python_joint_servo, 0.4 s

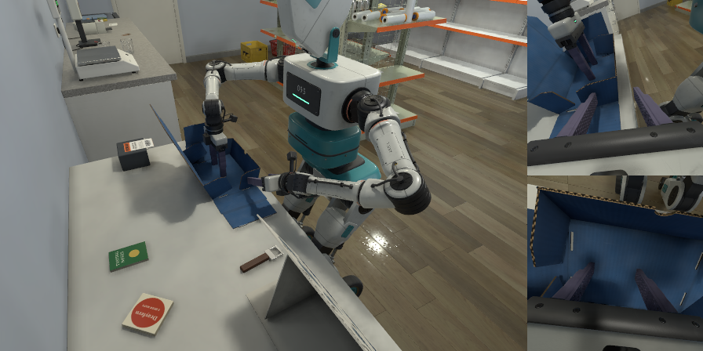R joints 84 45 -94 113 -98 84 -111, 410 -173 795, 1 0 -100, 1 100 0, 85. L joints 73 64 -109 130 115 -12 110, 320 23 831, 10 -89 -45, -98 -2 -18, 76. Torso joints 288. Base. Camera 748 871 1522, -38 -72 -58, -88 47 -1
right.servo_j([1.462, 0.777, -1.636, 1.969, -1.703, 1.469, -1.934])
right.gripper.move(0.085)
left.servo_j([1.273, 1.116, -1.898, 2.266, 2.014, -0.215, 1.915])
left.gripper.move(0.076)
torso.move(0.288)
base.move(0.000, 0.000, 0.000)

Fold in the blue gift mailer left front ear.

right.servo_j([1.447, 0.776, -1.648, 1.964, -1.716, 1.456, -1.943])
left.servo_j([1.478, 0.948, -2.144, 2.257, 1.846, -0.026, 2.150])
